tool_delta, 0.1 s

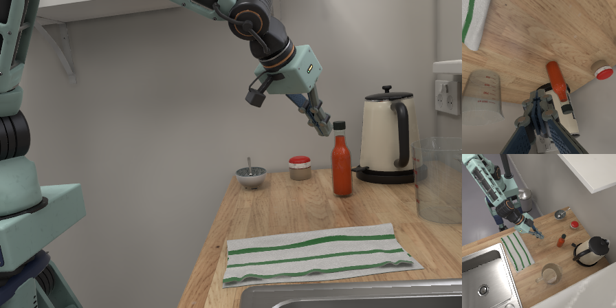R 173 121 790, 47 76 44, -68 -1 73, 0. Camera 1225, -2 20 98, 99 11 0

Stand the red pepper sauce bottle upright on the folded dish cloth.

R500500500500500500501
